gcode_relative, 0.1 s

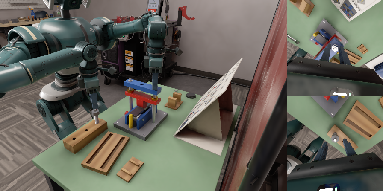R 327 -157 144, 0 1 -100, 82 -58 -1, 50. L 517 2 209, 0 0 -100, 48 -88 0, 27. Base. Camera 827 -572 522, -47 74 -49, 84 54 1

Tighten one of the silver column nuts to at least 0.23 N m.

T2 G91 G1 X0.7 Y0.0 Z-0.3 A-0.1 B0.0 C11.5 S27.1
